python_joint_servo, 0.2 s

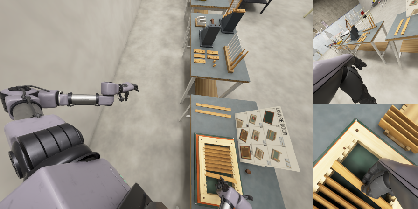R joints -8 24 80 28 -65 140, 373 -437 40, 61 38 -70, -56 -42 -71, 0, tips 15 40 124, 21 54 125, 5 54 125, -12 43 56, -28 40 51. L joints -44 71 122 14 -35 59, 361 438 260, 0 0 -100, -100 0 0, 96, tips 15 12 123, 26 -105 124, 5 -106 125, -16 -106 122, -40 -102 103. Torso joints 743. Base. Camera 203 40 954, 30 27 -92, 67 -74 0
right.servo_j([-0.142, 0.410, 1.405, 0.491, -1.134, 2.451])
right.gripper.move(0.000)
right.move_thumb(0.015, 0.040, 0.124)
right.move_index(0.021, 0.054, 0.125)
right.move_middle(0.005, 0.054, 0.125)
right.move_ring(-0.012, 0.043, 0.056)
right.move_little(-0.028, 0.040, 0.051)
left.servo_j([-0.773, 1.238, 2.121, 0.251, -0.615, 1.028])
left.gripper.move(0.096)
left.move_thumb(0.015, 0.012, 0.123)
left.move_index(0.026, -0.105, 0.124)
left.move_middle(0.005, -0.106, 0.125)
left.move_ring(-0.016, -0.106, 0.122)
left.move_little(-0.040, -0.102, 0.103)
torso.move(0.743)
base.move(0.000, 0.000, 0.000)

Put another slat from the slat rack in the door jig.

right.servo_j([-0.102, 0.380, 1.354, 0.464, -1.125, 2.434])
right.move_thumb(0.019, 0.068, 0.110)
right.move_index(0.020, 0.038, 0.117)
right.move_middle(0.005, 0.040, 0.118)
right.move_little(-0.027, 0.039, 0.051)
left.servo_j([-0.774, 1.247, 2.118, 0.249, -0.610, 1.038])
base.move(0.000, 0.000, -0.001)
